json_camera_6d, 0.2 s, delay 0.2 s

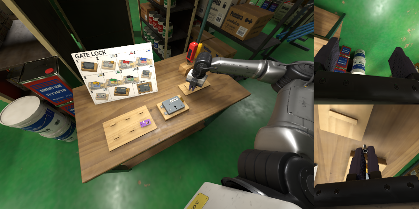R 215 -105 639, 0 52 85, 83 47 -29, 8. L -328 486 -141, 0 53 85, -77 54 -34, 94. Base. Head -39 58. Camera 581, 0 -53 -85
{"right": {"position": [0.215, -0.105, 0.639], "rotation": [0.552, -0.711, 0.435, 0.834, 0.470, -0.290], "gripper": 0.008}, "left": {"position": [-0.328, 0.486, -0.141], "rotation": [0.636, 0.655, -0.408, -0.772, 0.539, -0.337], "gripper": 0.094}, "base": [0.000, 0.000, 0.000], "head": [-0.689, 1.014]}

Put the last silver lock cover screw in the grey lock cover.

{"right": {"position": [0.157, -0.035, 0.596], "rotation": [0.552, -0.707, 0.442, 0.834, 0.468, -0.291], "gripper": 0.000}, "left": {"position": [-0.328, 0.486, -0.141], "rotation": [0.636, 0.655, -0.408, -0.772, 0.540, -0.337], "gripper": 0.094}, "base": [0.000, 0.000, 0.000], "head": [-0.689, 1.014]}
